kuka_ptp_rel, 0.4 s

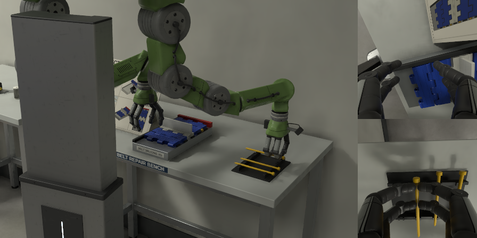R joints 35 7 42 43 144 111 -59, 477 -470 43, 1 0 -100, -98 21 -1, 1, tips 18 -9 130, 18 8 130, -18 8 130, -18 -9 131. L joints -20 -15 65 49 138 122 -50, 473 52 90, 0 0 -100, 88 -47 0, 60, tips 18 38 146, 18 -38 147, -18 -44 147, -18 60 147. Torso joints 847. Base. Camera -1158 -752 795, 87 35 -35, 38 -92 1

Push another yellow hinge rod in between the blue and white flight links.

R: PTP_REL {A1 -9.25, A2 -4.77, A3 2.76, A4 4.56, A5 -2.00, A6 3.72, A7 7.30}
R: GRIP(0.0)
R: SET_index({index_x 0.0, index_y -1.0, index_z -0.5})
R: SET_middle({middle_x 0.0, middle_y -1.5, middle_z -1.0})
R: SET_ring({ring_x 0.0, ring_y 1.0, ring_z -1.0})
L: PTP_REL {A1 -0.03, A2 0.19, A3 -0.12, A4 -0.14, A5 0.01, A6 -0.04, A7 0.05}
L: GRIP(59.3)
